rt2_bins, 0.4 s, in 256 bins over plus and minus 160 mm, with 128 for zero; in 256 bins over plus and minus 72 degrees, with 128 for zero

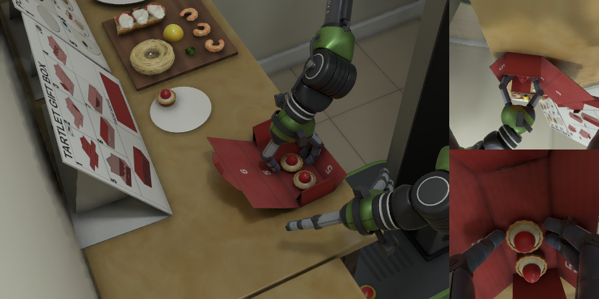R 328 -1 19, 0 0 -100, -100 8 0, 51, tips 0 -34 145, 12 33 146, -12 35 146. L 327 163 90, -2 -72 -70, 100 1 -4, 126, tips 0 103 127, 12 -102 129, -12 -101 129. Base. Camera 723 640 1014, -23 -58 -78, -90 44 -7

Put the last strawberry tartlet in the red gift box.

0 130 120 154 128 128 128 153 128 129 128 128 127 128 128 126 128 128 128 128 128 128 128 0 128 128 128 128 128 128 128 128 128 128 128 128
